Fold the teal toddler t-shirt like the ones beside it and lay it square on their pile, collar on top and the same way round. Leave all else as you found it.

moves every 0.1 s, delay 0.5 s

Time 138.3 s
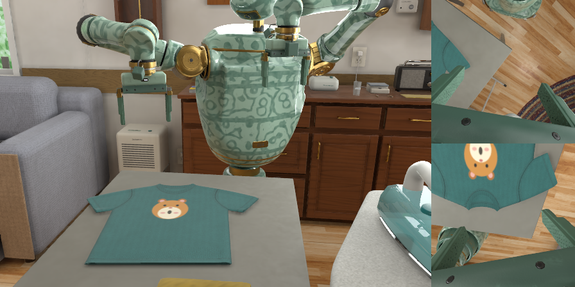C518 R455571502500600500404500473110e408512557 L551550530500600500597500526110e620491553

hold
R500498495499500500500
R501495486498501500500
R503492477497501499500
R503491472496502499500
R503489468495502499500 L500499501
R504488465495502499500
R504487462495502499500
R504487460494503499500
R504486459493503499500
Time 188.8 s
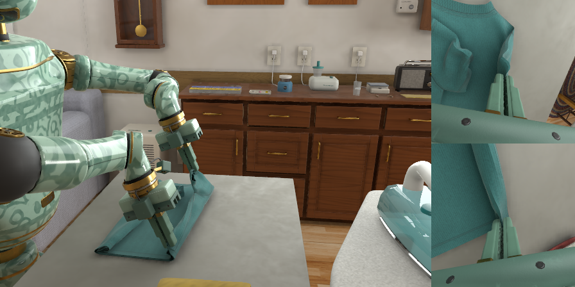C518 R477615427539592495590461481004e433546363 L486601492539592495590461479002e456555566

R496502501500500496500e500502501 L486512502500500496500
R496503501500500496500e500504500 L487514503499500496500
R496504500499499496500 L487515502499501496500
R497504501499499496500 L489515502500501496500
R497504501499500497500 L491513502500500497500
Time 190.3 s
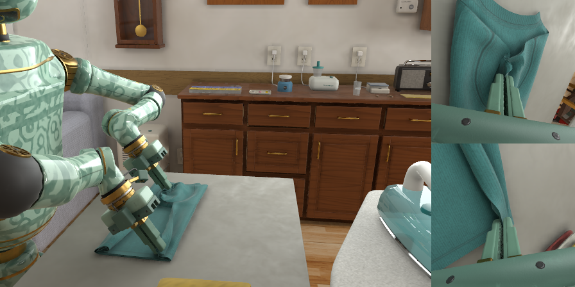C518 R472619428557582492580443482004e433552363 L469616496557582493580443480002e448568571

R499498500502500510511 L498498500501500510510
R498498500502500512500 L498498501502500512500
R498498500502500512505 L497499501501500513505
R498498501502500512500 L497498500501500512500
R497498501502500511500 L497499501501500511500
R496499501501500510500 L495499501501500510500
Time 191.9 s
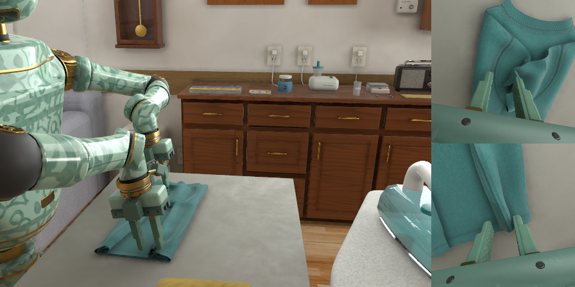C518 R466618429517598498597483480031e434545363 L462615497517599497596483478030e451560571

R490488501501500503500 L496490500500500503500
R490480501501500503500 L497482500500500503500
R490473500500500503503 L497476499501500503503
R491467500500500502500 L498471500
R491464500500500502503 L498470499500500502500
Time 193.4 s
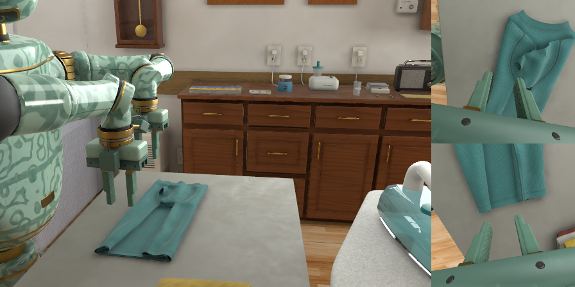C518 R452593430501600500598499480035e431527361 L455592498500600499598500478033e455542570

R497501500500505499500 L506500494500504500500
R496501501500506499500 L508500491500506500503
R495501501500508499500 L511500488500508500500
R494501501500510499500 L513500485500510500500
R494501501500512498500 L515501483500512500500
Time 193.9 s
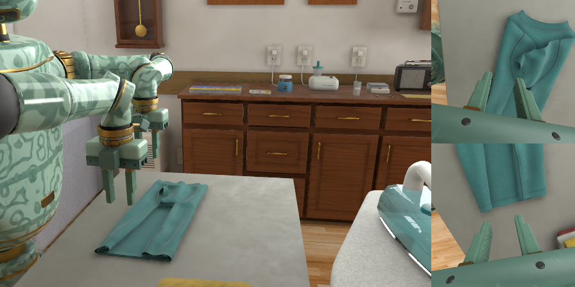C518 R452592430500600500598500479035e430526361 L456592497500600499597500478033e455541570

R493502501500513498500 L516501482500513500500
R492502501500514499500 L516501481500514500500
R492502501501515499503 L516501479500514499500
R493502501501515498500 L516502478500515499500
R493503500500516498500 L516502478500515499500e505511476
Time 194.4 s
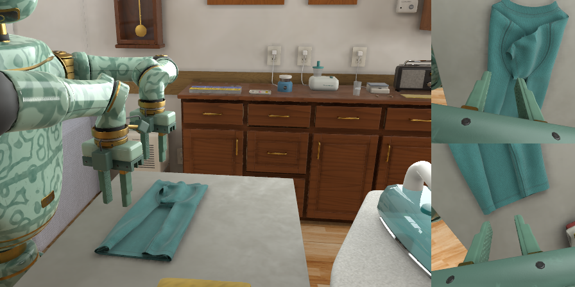C518 R450593430502600500594498465035e430525361 L461593491499600500593500464036e458543564

R493503501500516498500 L515501477500515500500e504512476
R493503501501515498500 L514501477499515500500e504510476
R493504501501515498500 L512502478499515499500
R495503501501515498500 L510502479500515499500
R495503501501514499500 L507502480500514499500
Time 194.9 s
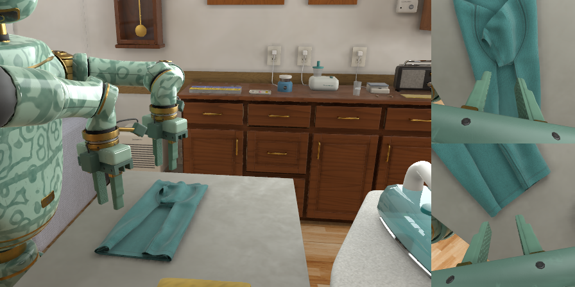C518 R446595430505600500581496441038e430523361 L470594480499600501580501441036e462546553

R496503501501513499500 L504502480499513499500
R497504501501512499500 L502502480499512499500
R498504501501512499500 L500503481500512500500
R498505501501513499500 L498505480500513500500
R498506501501514499500 L498507478500514499500
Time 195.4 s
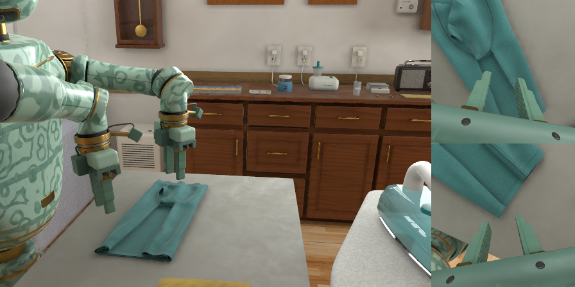C518 R443597431508600499561494421038e430522362 L477595468499600501561501421036e464550540

R499507502501514498500 L498508476499514499500
R499508503502515498500 L498509475499514500500
R499508503502515498500 L498509475500515500500
R499508503502514499500 L498510476500515500500
R498508503501514499500 L497511476499515499500e490514475
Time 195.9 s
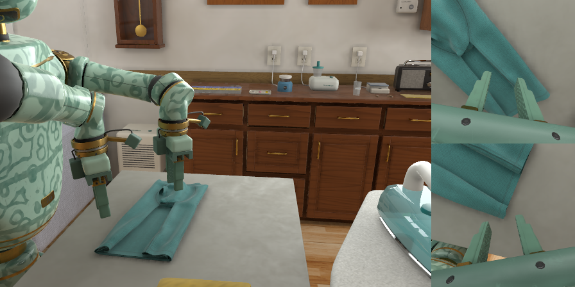C518 R442599431509600499540495408038e431521363 L477597457499600501541501409036e464553529

R499508503501514499500 L498511476499514499500e489514475
R499508503502513498500 L497510477499513500500
R499508503502512499500 L497510478500512500500
R499507503501511499500 L498509480500511499500
R499506503501510499500 L498508482499510499500
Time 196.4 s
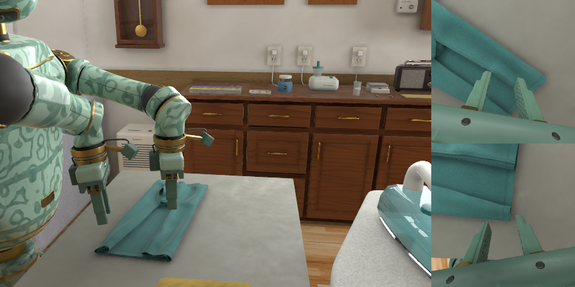C518 R442604433512599499514497401038e433522365 L476602444499600501515501401036e461558515

R500505503501508499500 L499507486499508499500
R500504502501506499500 L499505488500507499500
R499503501501504499500 L499504491500505500500
R499501501501503500500 L499502495499503500500
R499500501500502500500 L500501498
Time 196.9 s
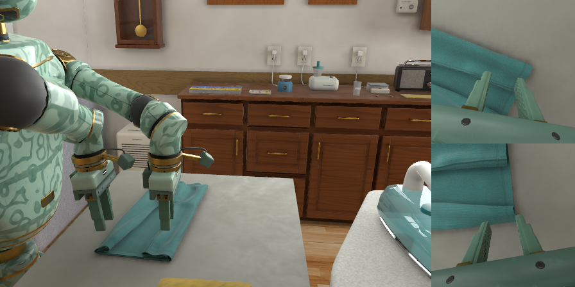C518 R441608434513599498491499400038e436524368 L475608433499600501492501400036e455563502

hold
hold
hold
R500502500 L499501500
R500504500 L499503500
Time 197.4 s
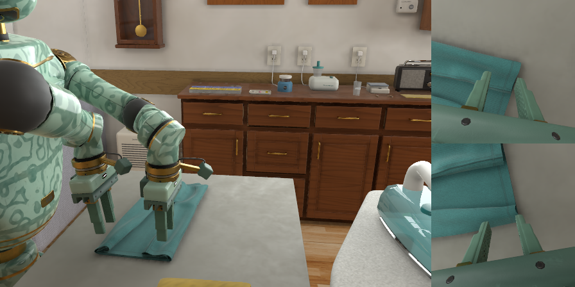C518 R441610435514599499481501402038e437526369 L475610428500600500482500402036e452564496

R499506499 L500506500
R499508499 L500508500
R499511500 L499510500
R500513500500499500500 L499512500
R500513500 L499512500
R499513500 L499512500
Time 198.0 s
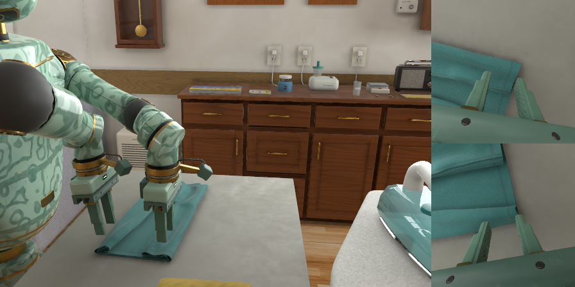C518 R441611435514599498481501402038e437526370 L474611428500600500482500402036e452564496

R499511500 L499511500
R500510500 L499510500
R500507500 L500507500500500499500
R499505500 L500504500
L500502500
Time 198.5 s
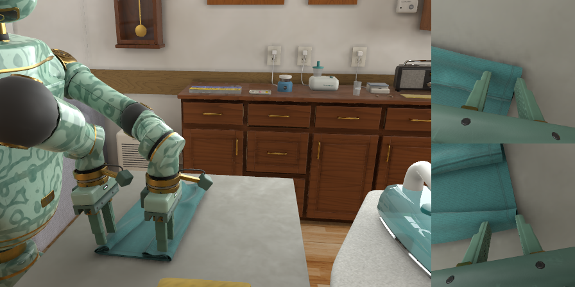C518 R441617435514599498482501402038e438531370 L475617428499600500482500402036e451567496

L500502500500500500503
L500502500500500500503
hold
hold
hold
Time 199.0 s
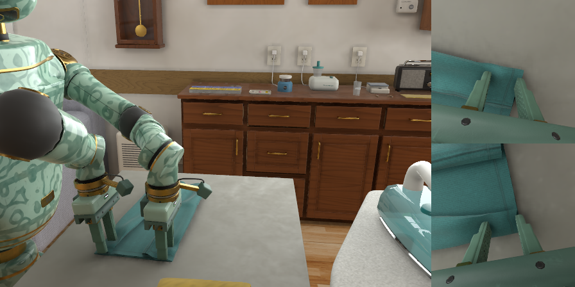C518 R441621435514599498482501402038e439535370 L474621427500600500482500402036e449569496

R500502500 L500503501
R500502500499500500497 L500503501501500500497
R500502499499500500509
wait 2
R500502500500501501496 L500503501500500501496
hold
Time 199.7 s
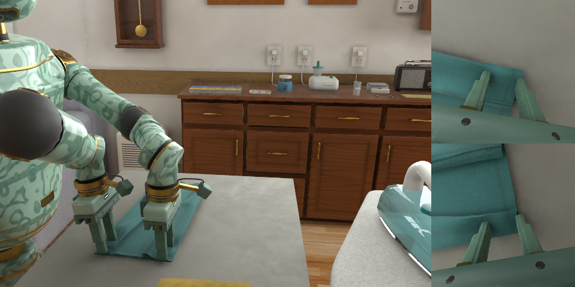C518 R441621435514599498482501402038e439535370 L474621427500600500482500402036e449569496

R500502500500500500497
hold
hold
R500502499500500500496 L500503501501500500494
hold
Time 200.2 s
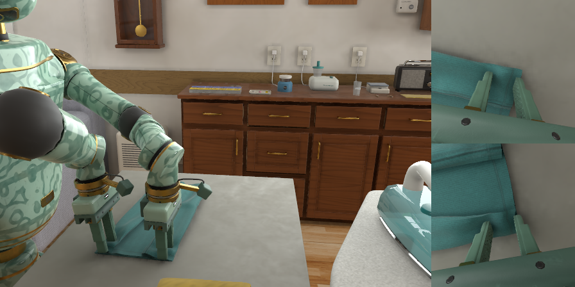C518 R441621435513599498481500402033e439535371 L474621427500600500482500402032e449569495

hold
R500502500500500500492 L500503501500500500492
hold
R500502500500500500492 L501503501500500500492
hold
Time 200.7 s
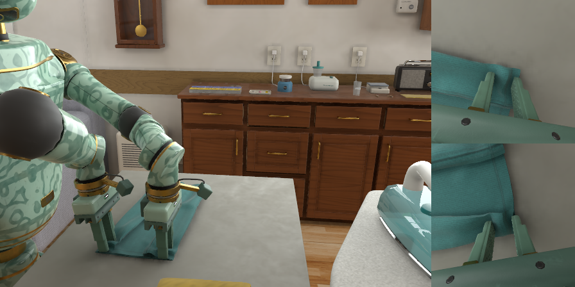C518 R441621435514599498482501402027e439535371 L474621427500600500482500402027e449569495

R500502499500500501495 L500503501501500500496
hold
hold
hold
hold
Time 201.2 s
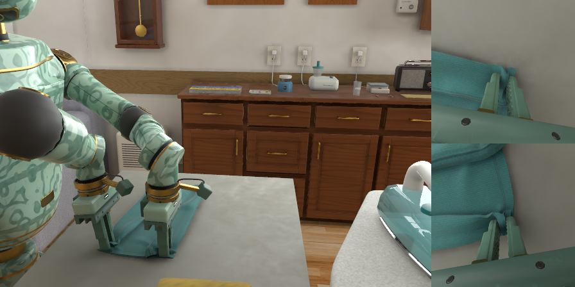C518 R441621435514599498482501402013e439535371 L474621427500600500481500402012e449569495

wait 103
R500500500 L500501501
R500497500 L501498501
R500493500 L501494501
R500488501 L500489502
R500484502 L500485502500500500495
R500483502500501499500 L500483502
R499483502 L500483502
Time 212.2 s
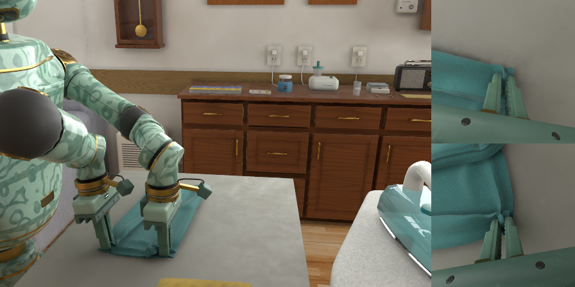C518 R441621435513599498482501402008e439535370 L474621427500600500481500402008e449569495

R499483502 L500483502
R500483503 L500483502
R500483504 L500483503500499500500
R500483504 L501483504
R501483505 L500483504
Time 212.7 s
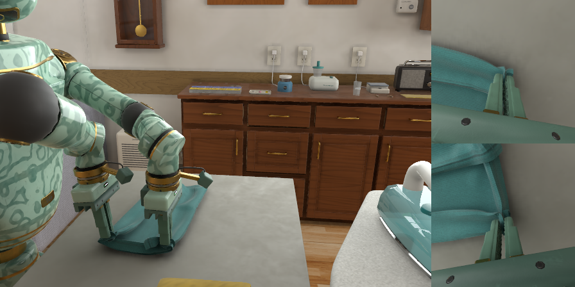C518 R442614435514599498481501402007e438529370 L475614428500600500481500402004e451567496

R501482505 L500482505
R500482506 L501482505
R500482507 L502482506500500500500
R501483507 L501482506
R501483507 L501483507
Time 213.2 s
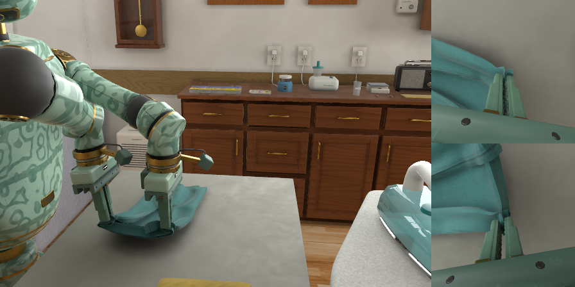C518 R442605437514599498481501402007e437522371 L475605430500600500482500402004e454562498

R501484508 L500485508
R501485509 L501485509
R502485511 L502485511
R502486513 L503485513
R503486515e503494512 L502486515
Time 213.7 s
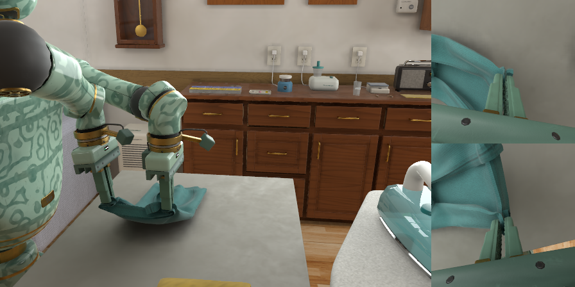C518 R442596440514599498481500402007e436514374 L476596433500600500482500402004e457557501

R503486515 L502487515
R503488514 L502489514
R502491511 L502491510
R501494507 L501494507
R500497503 L500497503
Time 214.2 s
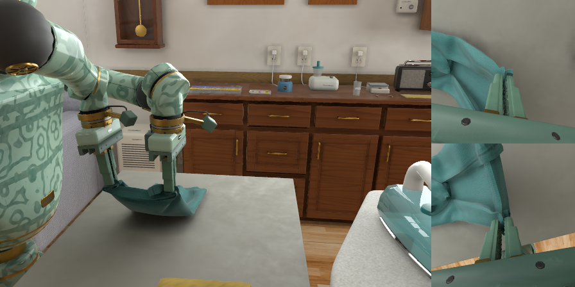C518 R444588446514599497481500402007e436508378 L477588438500600500482500402004e460552506

hold
hold
hold
hold
B500504500
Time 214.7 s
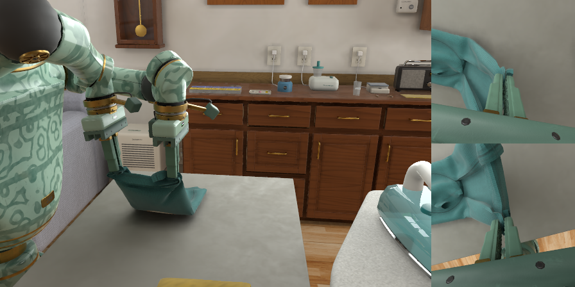C518 R445583451514599497481500402007e437505384 L478584444500600500482500402004e462548512

B501516500
L500499502 B501531500
B501541500
B501544500
B501538500
B500525500
hold
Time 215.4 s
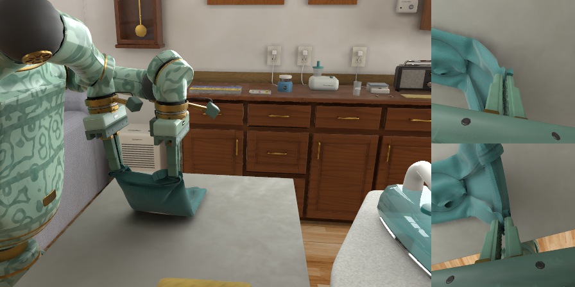C518 R445583455514599498481501402007e437505387 L478584447500600501482501402004e463548515

hold
hold
hold
hold
hold
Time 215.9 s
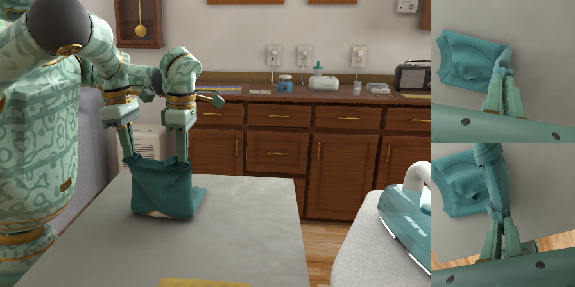C518 R448583474514599497481500402007e440505406 L481583467500600500482500402004e466548534

hold
R500501503 L500501503
R502502507499500500500 L501502507499500500500
R504504512498501499500 L503504512498500500500
R505506515497501499500 L504506515497501500500
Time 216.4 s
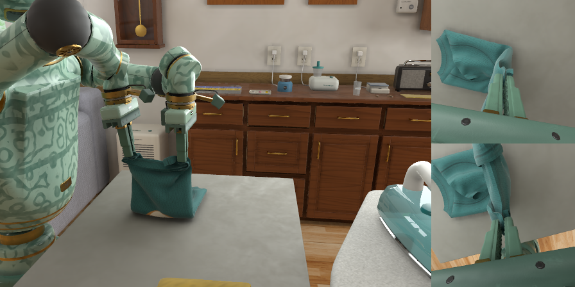C518 R448583474514599497481500402007e440505406 L481583466500600500482500402004e466548534

R505508518497500499500 L504508518497501501500
R506509520497500499500 L505509520496500501500
R506510520497501499500 L505510519496500501500
R506510519497501499500 L504511518497501500500
R506510516497501498500 L503511516497501500500
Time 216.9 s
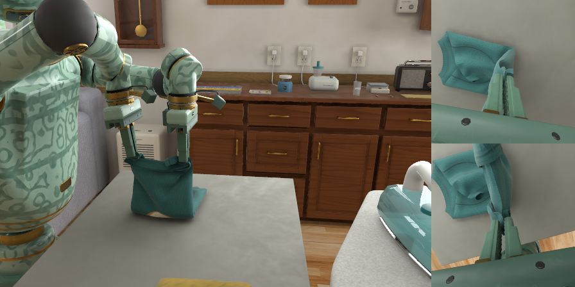C518 R449585477515599495480498402007e442505410 L482585470500600498482498402004e466549538

R505511515497501498500 L503511515497500500500
R505512515497501498500 L503512514497500501500
R505513515497500498500 L504514515497500501500
R505514514497500498500 L504514514497500500500
R504515514497501498500 L503514513497500500500e492520512
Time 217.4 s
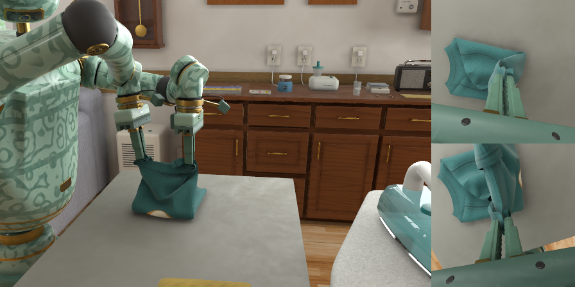C518 R453590487516598489479492402007e446506425 L485590479499600491480491402004e466557549

R504514512497501498500 L502514511498501500500
R503513510498501499500 L502515510498501500500
R503514508498501499500 L502514508498500500500
R502514507498501499500 L501514507497500500500
R502514507498500499500 L501515506497500500500
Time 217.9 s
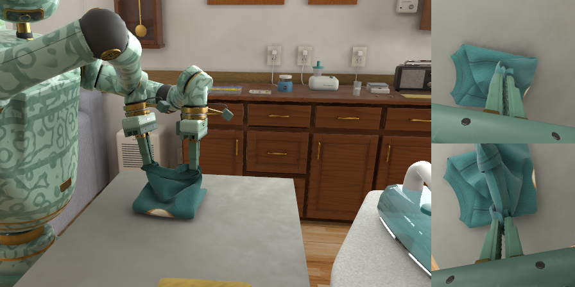C518 R455598495518597483478487403007e448510438 L487597487498599486481486403004e464566558

R502515506498500499500 L501515506497500500500
R501516505498501499500 L501515505
R501514505498501500500e501514511 L501514505498500500500
R501512504498501500500e502516507 L501513504498500500500
R501511503e503517504 L500511503498500500500
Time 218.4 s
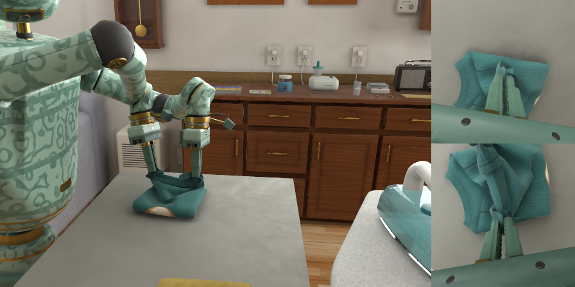C518 R457605500520596478475483405007e449515448 L489605492498598481480481404004e460574563

R500508502499500499500e502513502 L500508502
R500505501e502511501 L500505502499500500500
R500502501
hold
hold
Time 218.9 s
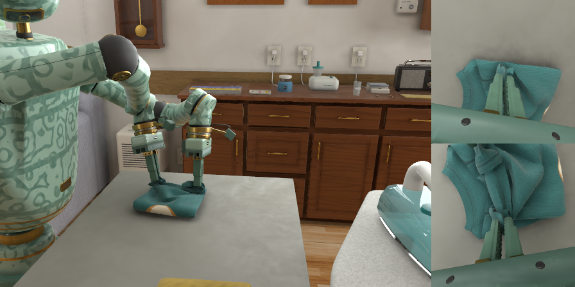C518 R458613503520595474474479406007e449522454 L489613494497597477480477405004e455581566

hold
hold
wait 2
R500500501
hold
hold
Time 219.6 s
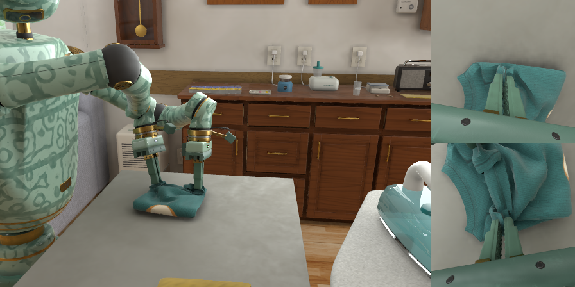C518 R458615503520594473474479406007e450527454 L490615495497597476480476405004e454583567

R499499500
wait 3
L500500501501501500510
R499500500501500500508 L500500501501501500511
R499500500502500500500 L499500501502500500500
R499499501503499500510 L499500501503500500510
R499499501504499501500 L500500501504500499500
R499499501505499501505 L500500501505500499505
R499500501505499500500 L500500502505500500500
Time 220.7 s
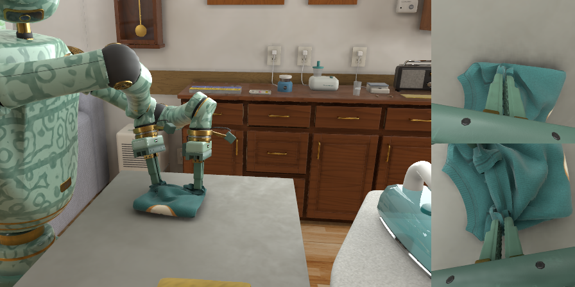C518 R458615503520594473474479406007e450527455 L490615495497597477479477405007e454583566

R500500502504499500500 L500499502504500500500
R500500504504499500500 L500500503503500499500
R500499505504499500500 L501500505503500499500
R500500507504499500500 L501500508504500500500
R502500510504499500500 L501500510504500500500
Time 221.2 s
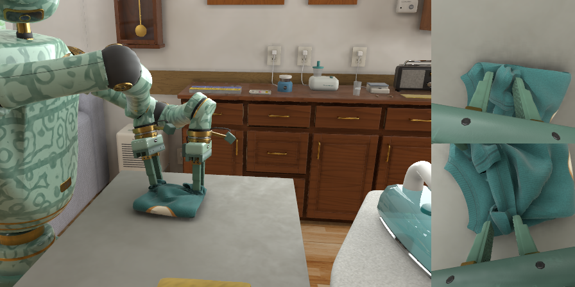C518 R458615504520596479475484404030e451527451 L490615496498598483479483404030e455581565

R502501512504499500500 L502500512504500499500
R501501513504499500500 L502500513504500499500
R502500513504499499500 L502500513504500500500
R502500513503499499500 L502500513504500500500
R502501512503499500500 L503500512504500500500
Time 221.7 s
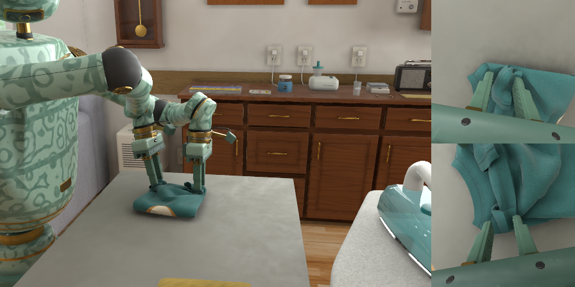C518 R458615506520597487477492403030e452528448 L490615498498599489479489403030e457579565

R502501510503500500500 L502500510
R501500507502500500500 L501500507502500500500
R500499505 L500500505
R499496503 L500497503e499501500
R499492501 L500492501
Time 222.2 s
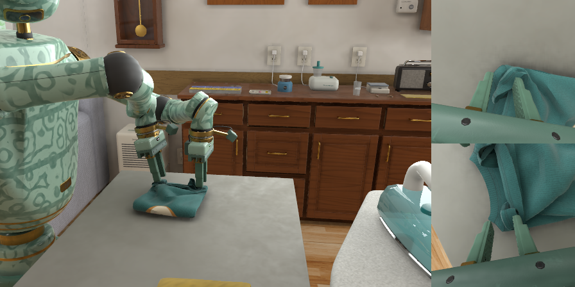C518 R459615513521598494479498402030e452531450 L492616505499600497479497402030e457577568

R499486499 L499487499
R499482499501500500500 L500482499
R499480499 L500479499
R499478499 L499478499
R499479498 L499479499
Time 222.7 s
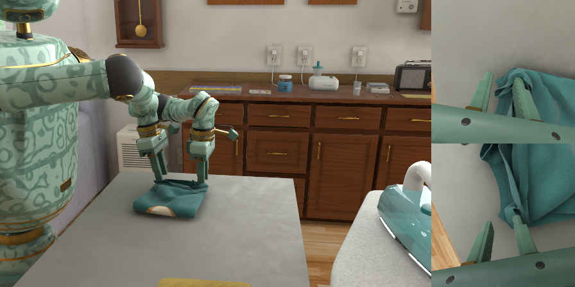C518 R460615516520598496479501402030e452532451 L492616508499600500479500402030e457576570

R498481498500500500503 L499480499
R497483495 L499483495
R495485490500500501503 L499485490500500500505
R494485483e501492482 L497485483
R493486478500500501505e500489478 L496485478500500500505
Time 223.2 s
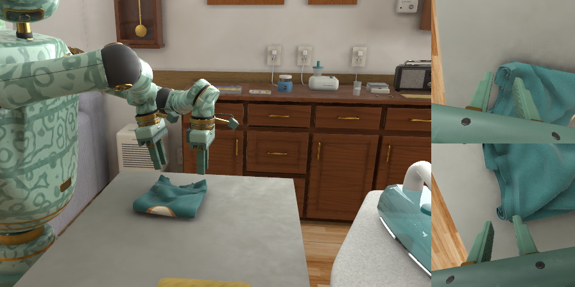C518 R460606516520598497479502402030e451525449 L492606508499600500479500402030e460570571

R492486474e499488475 L496486473
R492487473500500502504 L496487472500500499504
R492489474 L495489473
R493491477 L496490476
R494493482499500501500 L497492482
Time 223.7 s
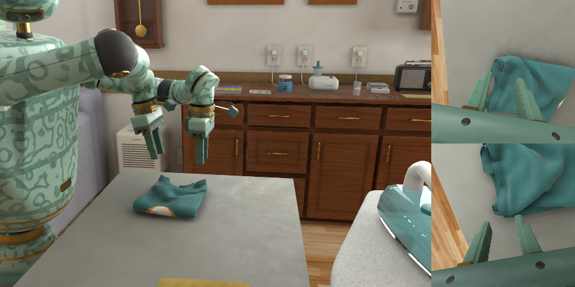C518 R458597512520598498479502402036e451519444 L492598504499600500479500402035e464562568

R496495488 L497495488
R497498494 L498497494
R499499498
hold
hold
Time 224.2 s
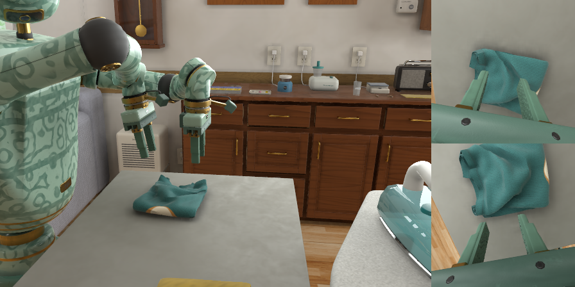C518 R454591498518598498479502402045e449513430 L490591490500600500478500402044e467556556

B500500499
B502494489
B505482472
B507471456
B508465446
B508464444
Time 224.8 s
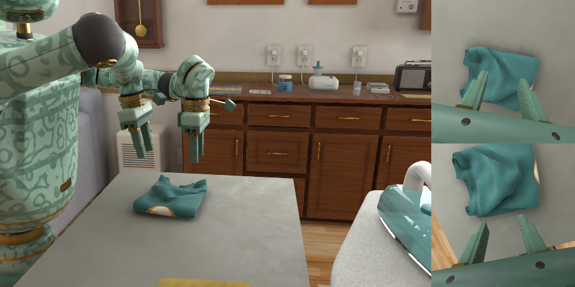C518 R454590495517598497479501402045e449512427 L489590487500600500478500402044e467555553

B507469452
B505479467
B503491485
hold
hold
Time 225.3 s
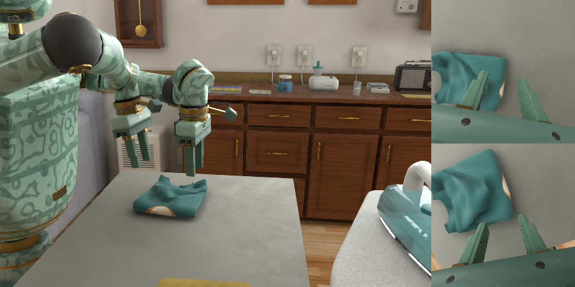C518 R454590473517598495468501405045e441512407 L488590460500600500467500406044e474555530

hold
hold
hold
hold
hold
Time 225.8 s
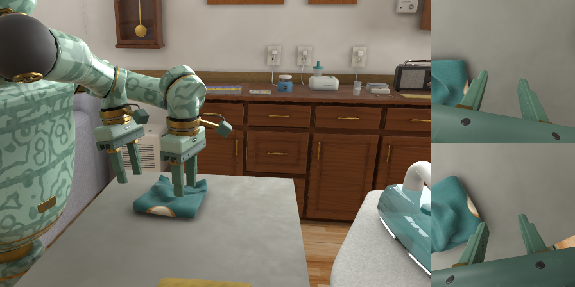C518 R452590455516598494459501409045e433512389 L485590439500600500458500409044e478555508

hold
R499501501501500499500 L499500501501500499500
R499502502502499498500 L499502503502499498500
R499504503505498497500 L498504505505498496500
R498506504507498496500 L498505506507498495500
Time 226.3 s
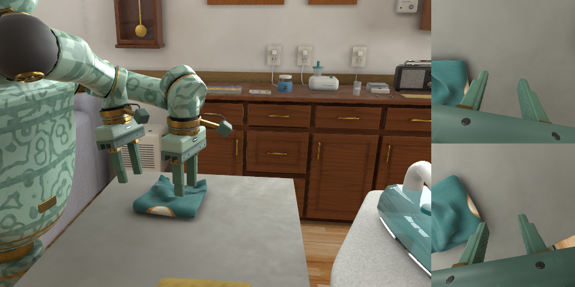C518 R452590455516598494459501409045e433512390 L485590439500600500458500409044e478555509

R498508504508498494500 L498507508508497494500
R498509506510497493500 L498508510510497493500
R497510508511496493500 L497510511511497492500
R497511508512496493500 L496510511512497492500
R498512508512497493500 L496511512513497492500
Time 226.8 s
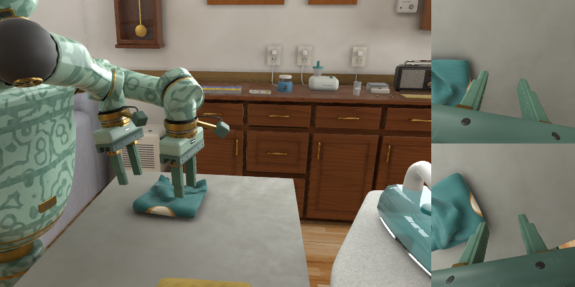C518 R452591456520598499460507408045e433514388 L484592440504600505460506409044e478554508

R498513508513497493500 L498510513513497492500
R497513508512497493500 L498510513512497493500e498484488
R497512508511497494500 L498510513511497493500
R499511509510498495500 L498510511510498494500
R500510508509498495500 L499509510509499496500
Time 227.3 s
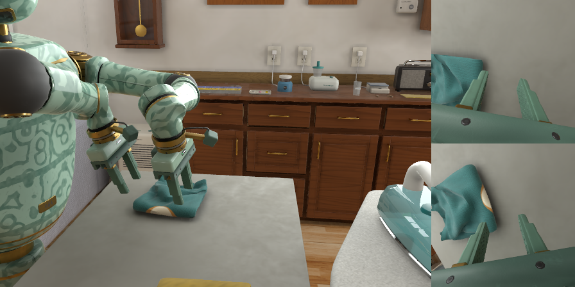C518 R451596459531593519468529410045e432523380 L483597446517595524467529410044e478549505

R500511508508498496500 L500509511508499497500
R500511507507499497500 L500509511507499497500
R501511508506500497500 L500510511506499497500e498498495
R501511509506499497500 L500510511506499497500e497496493
R501511509506499497500 L500510511506500497500e497498493
